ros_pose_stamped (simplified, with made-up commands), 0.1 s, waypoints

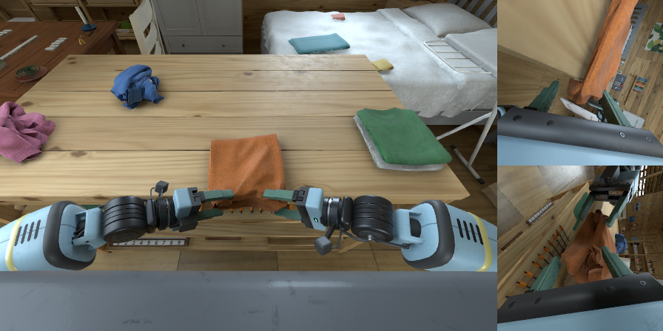R 392 -66 821, 33 84 -42, 16 39 91, 77. L 391 66 821, 34 -84 -42, 16 -39 91, 77. Base. Head 0 55. Camera 197 0 1270, 57 0 -82, 0 -100 0
right_pose: {position: {x: 0.3916, y: -0.0660, z: 0.8210}, orientation: {x: 0.160, y: 0.828, z: 0.528, w: 0.100}}
right_gripper: {position: 0.0774}
left_pose: {position: {x: 0.3909, y: 0.0663, z: 0.8206}, orientation: {x: 0.827, y: 0.162, z: 0.102, w: 0.529}}
left_gripper: {position: 0.0772}
base: {forward: 0.0000, left: 0.0000, turn_left: 0.000}
head: {pan: 0.001, tilt: 0.960}

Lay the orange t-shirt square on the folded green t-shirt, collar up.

right_pose: {position: {x: 0.3926, y: -0.0659, z: 0.8252}, orientation: {x: 0.157, y: 0.831, z: 0.524, w: 0.099}}
right_gripper: {position: 0.0704}
left_pose: {position: {x: 0.3929, y: 0.0652, z: 0.8258}, orientation: {x: 0.827, y: 0.161, z: 0.102, w: 0.528}}
left_gripper: {position: 0.0702}
base: {forward: 0.0002, left: 0.0000, turn_left: 0.000}
head: {pan: 0.001, tilt: 0.965}
